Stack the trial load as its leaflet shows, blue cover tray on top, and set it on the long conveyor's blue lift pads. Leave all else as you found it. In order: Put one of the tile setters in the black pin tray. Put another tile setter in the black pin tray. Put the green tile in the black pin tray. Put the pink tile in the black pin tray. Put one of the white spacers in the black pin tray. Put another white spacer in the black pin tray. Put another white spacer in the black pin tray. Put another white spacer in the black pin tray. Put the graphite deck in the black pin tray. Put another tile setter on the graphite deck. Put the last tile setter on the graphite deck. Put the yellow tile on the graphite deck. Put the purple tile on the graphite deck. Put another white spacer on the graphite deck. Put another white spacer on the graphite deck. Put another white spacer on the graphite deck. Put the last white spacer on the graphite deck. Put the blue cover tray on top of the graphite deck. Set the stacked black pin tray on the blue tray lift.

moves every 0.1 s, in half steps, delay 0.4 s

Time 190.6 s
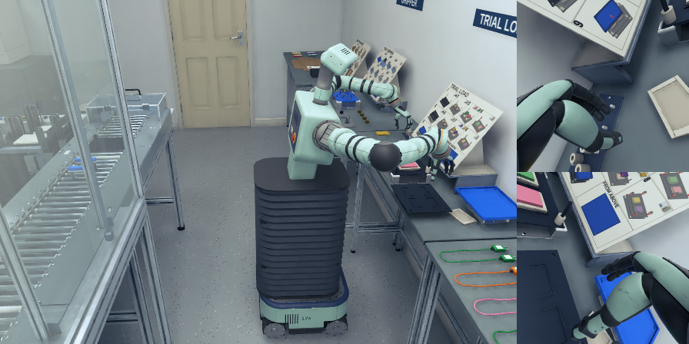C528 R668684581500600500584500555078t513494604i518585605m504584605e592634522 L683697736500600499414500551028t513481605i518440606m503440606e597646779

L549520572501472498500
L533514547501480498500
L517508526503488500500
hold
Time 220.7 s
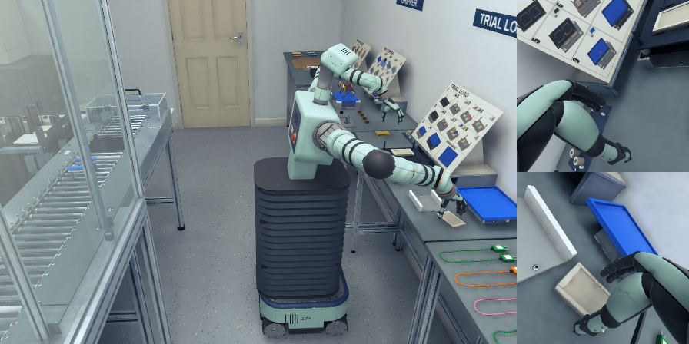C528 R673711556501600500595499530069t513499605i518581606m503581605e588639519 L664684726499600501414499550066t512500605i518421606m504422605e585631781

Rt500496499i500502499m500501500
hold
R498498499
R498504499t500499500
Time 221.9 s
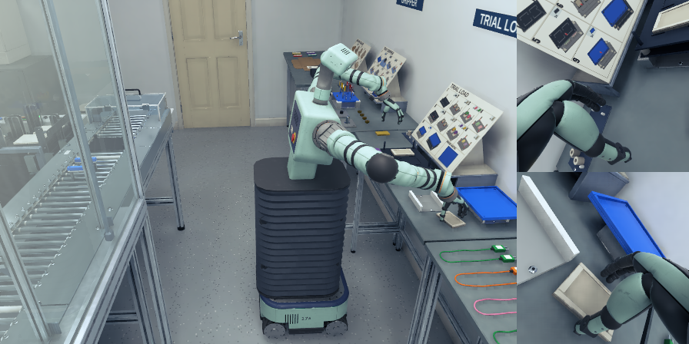C528 R674715557501600500596499529068t513499604i518580605m504580605e591642520 L664684726499600500414499550066t512500605i518421606m504422605e585631781

Rt500505500i500493500m500495500
hold
Rt500505500i500493500m500495500
Rt500505500i500494500m500495500
Rt500505500i500494500m500495500
Rt500499500i500499500m500495500
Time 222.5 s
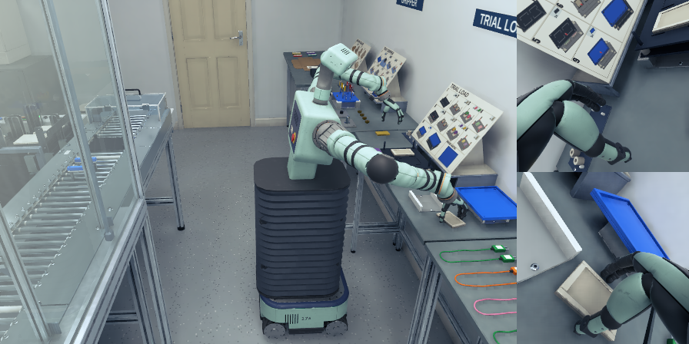C528 R674716557501600500596499529066t513500605i518579605m504579605e591643520 L664684726499600500414499550066t512500605i518421606m504422605e585631781

Rt500501500i500499500m499500500
Rt500508500i500495500m500499500
Rt501515500i500491500m500498500
Rt501519499i500488500m500495500
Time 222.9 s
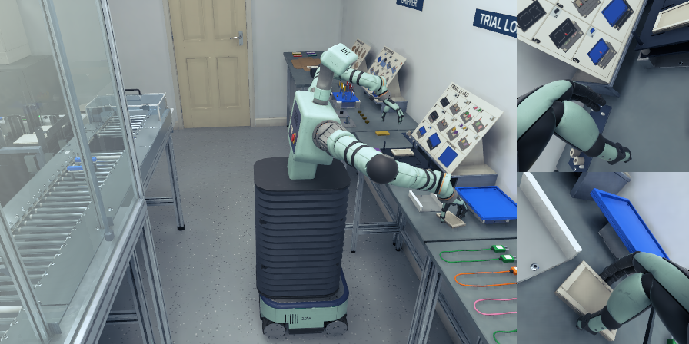C528 R674716557501600500596499529055t513504604i518572605m504573605e591643520 L664684726499600500414499550066t512500605i518421606m504422605e585631781

R497492500m500495499
R497482500t501518499i500488499m500494499
R497466503501498498500
R496448507500496500500
R495438524500490500500i499488499
R491442550500478500500
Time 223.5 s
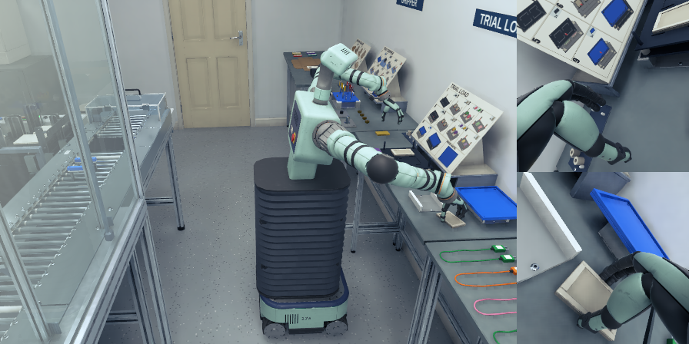C528 R674716557501600500596499529053t513506605i518571606m503572606e591643520 L664684726499600500414499550066t512500605i518421606m504422605e585631781

R488452577500466500500
R484460600500456500500
R482464612500452500500
R481464616500450500500
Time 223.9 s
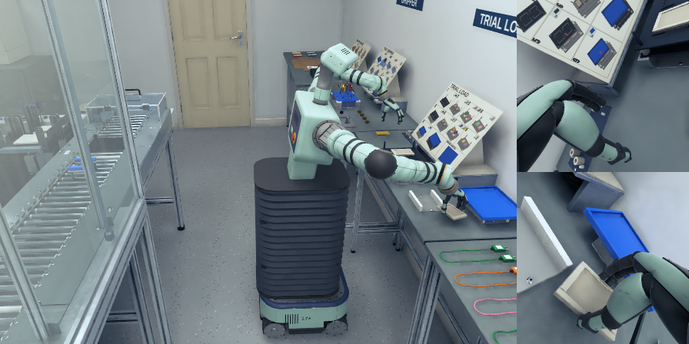C528 R674706560502600501594498533053t513505605i518570605m503571605e589638520 L664684726499600500414499550066t512500605i518421606m504422605e585631781

R480468618502448501500
R480472618503448500500e572526533
R480480618503448500500e578526544
R481490619502450501500
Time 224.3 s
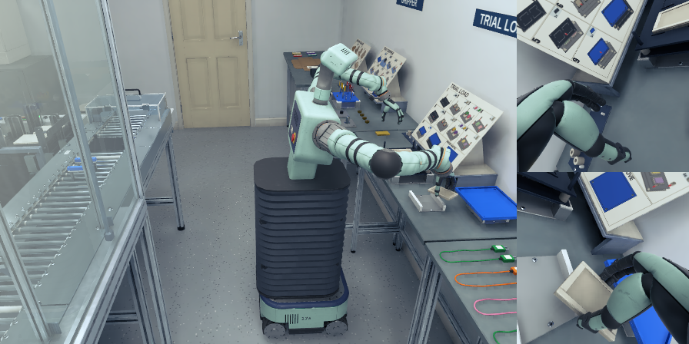C528 R671697580502600500580499560053t513505605i517570605m503571605e595640521 L664684726499600500414499550066t512500605i518421606m504422605e585631781

R480496620500450500500
R480498620501448498500
R481500613503452500500
R483504599503458500500
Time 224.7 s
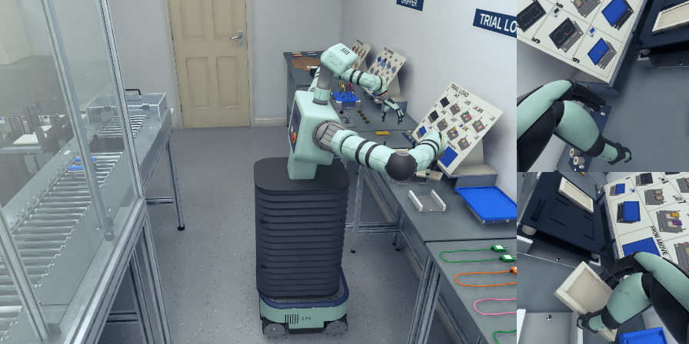C528 R667692606501600501550498586053t513505605i517570605m503571605e610646528 L664684726499600501414499550066t512500605i518421606m504422605e585630781

R485506575501470498500
R490508542501482498500
R494506516500492500500
R495502503
